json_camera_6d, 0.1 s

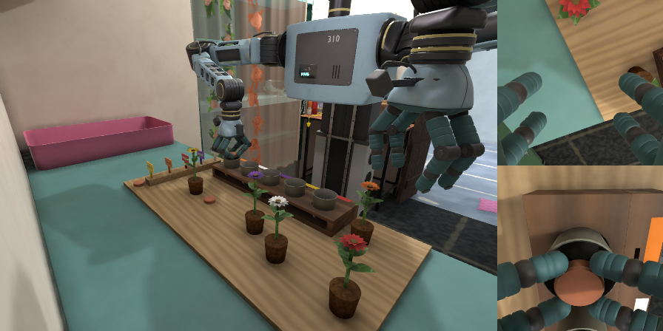R -55 -22 852, 0 93 36, 74 -24 63, 13, tips 19 -15 108, 19 14 108, -19 14 108, -19 -15 108. L 220 5 348, -1 93 36, -29 -34 89, 58, tips 19 37 131, 19 -37 131, -19 -37 131, -19 36 131. Base. Camera 368, 0 -93 -36
{"right": {"position": [-0.055, -0.022, 0.852], "rotation": [-0.671, -0.268, 0.691, 0.741, -0.244, 0.625], "gripper": 0.013, "thumb": [0.019, -0.015, 0.108], "index": [0.019, 0.014, 0.108], "middle": [-0.019, 0.014, 0.108], "ring": [-0.019, -0.015, 0.108]}, "left": {"position": [0.220, 0.005, 0.348], "rotation": [-0.956, 0.098, -0.277, -0.293, -0.343, 0.892], "gripper": 0.058, "thumb": [0.019, 0.037, 0.131], "index": [0.019, -0.037, 0.131], "middle": [-0.019, -0.037, 0.131], "ring": [-0.019, 0.036, 0.131]}, "base": [0.000, 0.000, 0.000]}

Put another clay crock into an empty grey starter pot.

{"right": {"position": [-0.055, -0.022, 0.852], "rotation": [-0.671, -0.268, 0.691, 0.741, -0.244, 0.625], "gripper": 0.013, "thumb": [0.019, -0.015, 0.108], "index": [0.019, 0.015, 0.108], "middle": [-0.019, 0.014, 0.108], "ring": [-0.019, -0.016, 0.108]}, "left": {"position": [0.220, 0.005, 0.348], "rotation": [-0.956, 0.097, -0.277, -0.293, -0.344, 0.892], "gripper": 0.058, "thumb": [0.019, 0.037, 0.131], "index": [0.019, -0.037, 0.131], "middle": [-0.019, -0.037, 0.131], "ring": [-0.019, 0.037, 0.131]}, "base": [0.000, 0.000, 0.000]}
